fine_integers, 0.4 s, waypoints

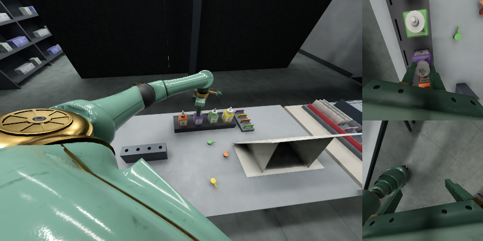R 200 -583 439, 0 0 -100, 0 -100 0, 110. L 563 289 135, -1 0 -100, -91 -41 1, 33. Base. Head 39 49. Camera 106 50 636, 51 42 -75, 63 -77 0
19994,-58332,43891,31404,0,-50,11000,56329,28935,13467,26339,-17053,-203,3316,0,0,0,6862,8507

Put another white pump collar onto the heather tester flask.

19988,-58363,43883,31406,-1,-44,11000,56239,28832,13379,16700,-26527,-387,1,-16,9,0,6845,8498
